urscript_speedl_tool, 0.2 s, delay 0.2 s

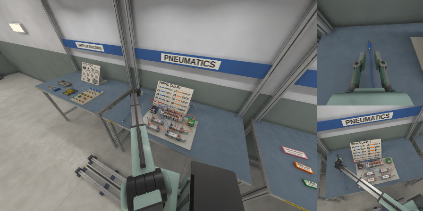R -195 781 1170, 37 59 72, 89 0 -46, 24. Base. Camera 852, 0 65 76, 100 0 0

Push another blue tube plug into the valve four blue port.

speedl(in_tool([0.000, 0.000, 0.000, 0.00, 0.00, 0.00]), a=5)
rq_move(190)
set_base([0.000, 0.000, 0.00])
